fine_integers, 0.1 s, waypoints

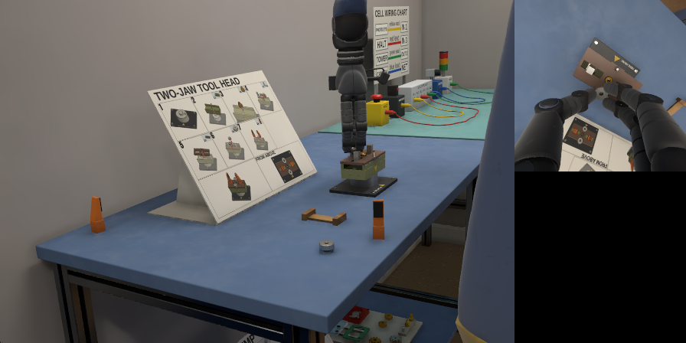R 804 -264 964, 1 0 -100, -81 58 -1, 10, tips 0 -18 176, 15 15 177, -15 15 178. Camera -172 577 1233, 83 -50 -25, -53 -85 -7
80404,-26433,96445,-14365,27872,-40,1002,0,-1764,17583,1517,1496,17709,-1517,1480,17769

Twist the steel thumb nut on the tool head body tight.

80297,-26494,96253,-7157,30613,19,0,0,-1367,17455,1517,1401,17694,-1517,1273,17654
